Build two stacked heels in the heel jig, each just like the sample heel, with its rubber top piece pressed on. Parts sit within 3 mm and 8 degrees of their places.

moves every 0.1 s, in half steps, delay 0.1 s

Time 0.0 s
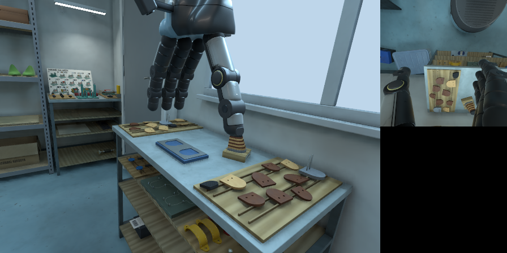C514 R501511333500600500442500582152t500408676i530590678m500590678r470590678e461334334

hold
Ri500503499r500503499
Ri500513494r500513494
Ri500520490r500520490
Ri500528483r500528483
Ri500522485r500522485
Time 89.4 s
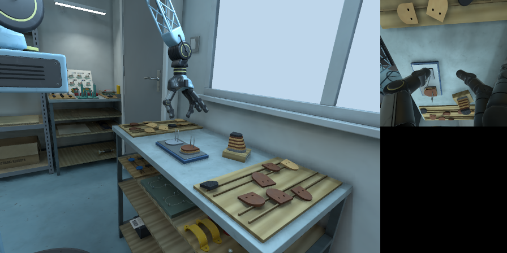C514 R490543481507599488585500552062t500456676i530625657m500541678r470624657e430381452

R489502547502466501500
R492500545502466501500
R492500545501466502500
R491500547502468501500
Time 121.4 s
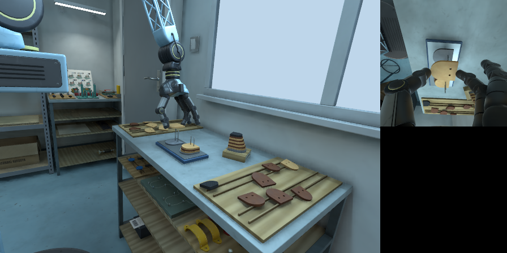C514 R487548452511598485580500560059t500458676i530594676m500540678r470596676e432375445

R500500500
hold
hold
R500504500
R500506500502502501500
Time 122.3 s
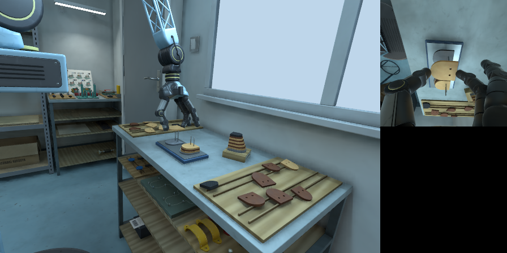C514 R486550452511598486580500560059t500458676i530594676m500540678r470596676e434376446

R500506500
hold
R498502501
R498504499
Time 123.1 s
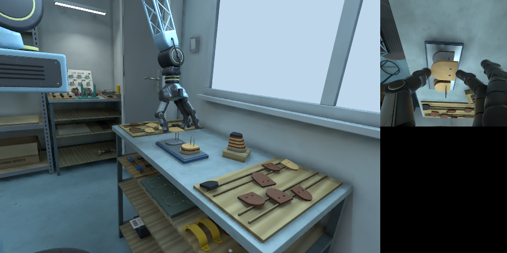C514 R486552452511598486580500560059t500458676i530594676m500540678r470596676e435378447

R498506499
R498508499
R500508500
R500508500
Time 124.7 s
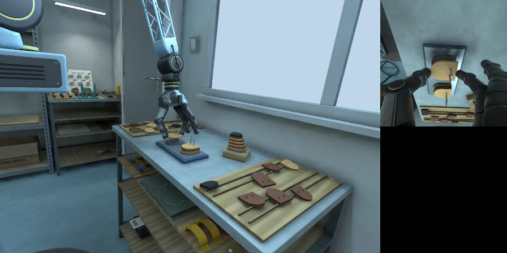C514 R486558452511598485580500560059t500458676i530594676m500540678r470596676e438382450

R502510501
R502512501
R500512500
R500512500
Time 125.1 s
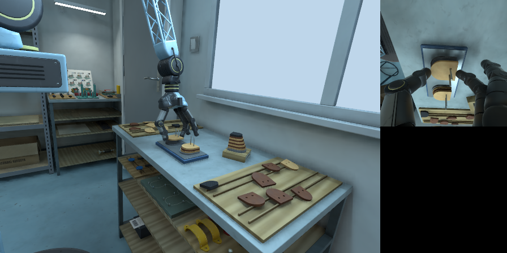C514 R486561452511598486580500560059t500458676i530594676m500540678r470596676e439384451

R500510500
R500510500
R500510500
R498510499
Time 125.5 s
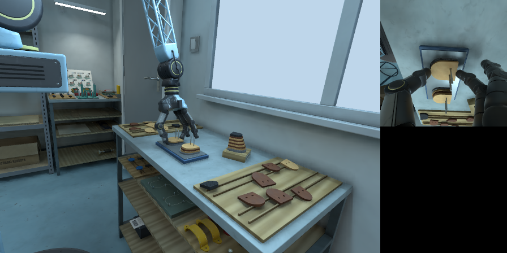C514 R486563452511598486580500560059t500458676i530594676m500540678r470596676e440386452

R498506499
R500504500
R500500500
hold
hold
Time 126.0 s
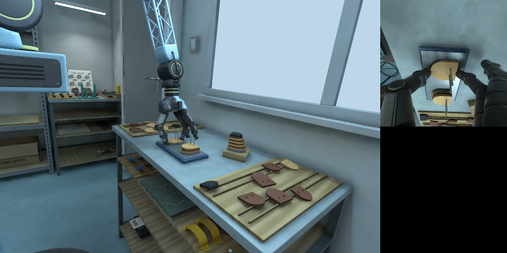C514 R486564452511598486580500559058t500458676i530594676m500540678r470596676e441387453

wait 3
Rt500504499m500494499
Rt500499500m500499500
Rm500501500
Rt500499500
Rt500499500m500501500
Rt500498500i500502499m500501500r500502499
Rt500494500i500506498m500505500r500505497
Ri500517491m500506500r500517491
Rt500496500i500520489m500504500r500519489
Ri500519488r500516489
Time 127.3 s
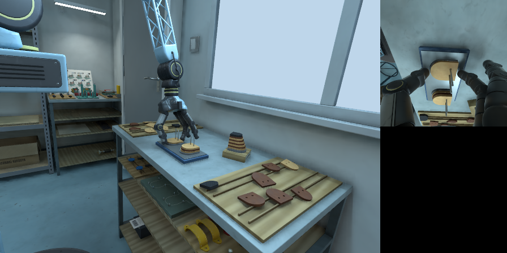C514 R486564452511598486580500560069t500453676i530601673m500545678r470602673e441387453

Ri500514490r500512490
Ri500509493r500510491
Ri500505495r500511491
hold
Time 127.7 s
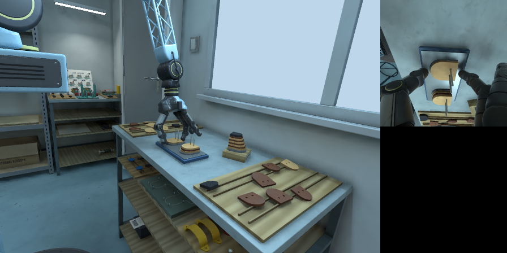C514 R486564452511598486580500560072t500451676i530622660m500546678r470616664e441387453

Ri500503497r500507493
R501494498r500503497
R501486498i500505496r500502498
R501472498i500505496
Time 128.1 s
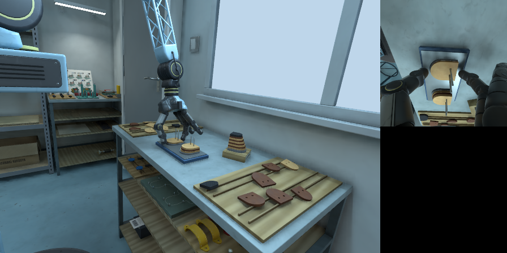C514 R486564452511598486580500560072t500451676i530621660m500546678r470622659e441387453

R501454498i500503497r500504496
R504444493i500501499
R512442480i500501499
R527452464501502502500i500503497r500503497
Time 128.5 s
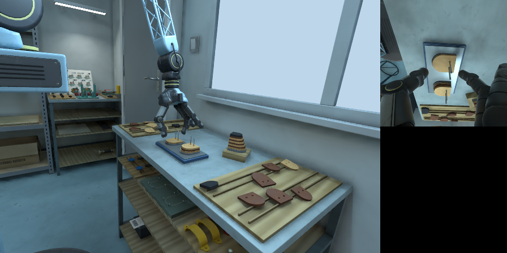C514 R487555451511598486580499560072t500451676i530623659m500546678r470622660e437380448

R541468449503502503500i500503497
R551482437503502503500
R551486429503502503500r500503497
R551486427503502503500
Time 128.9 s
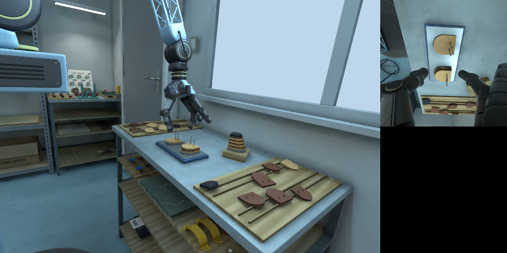C514 R495547441510599488581499559072t500451676i530623659m500546678r470621660e443373436

R555488428503504503500
R560488432503504503500r500503497
R560488434503502503500
R562490434504502501500
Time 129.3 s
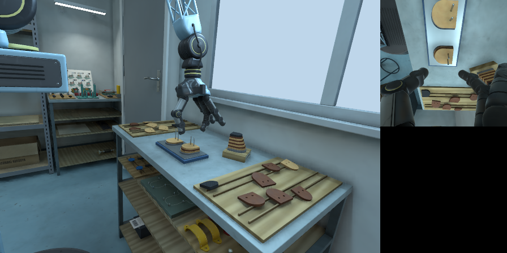C514 R507544425507599490582500557072t500451676i530623659m500546678r470620661e454371422

R562496432506504502500r500503497
R564500433505504504500
R564500435503502503500r500503497
R563500438504502501500r500503497
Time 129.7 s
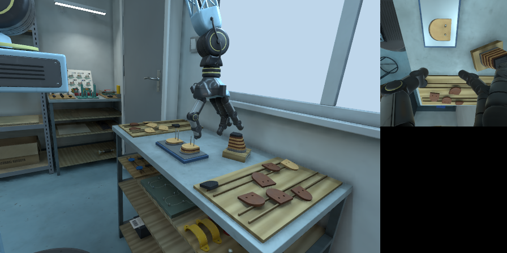C514 R520543411505600493583500555072t500451676i530623659m500546678r470618663e465371407

R564502441506504502500r500503497
R568506442
R573512452504502501500r500505496
R576516459504502501500r500506495
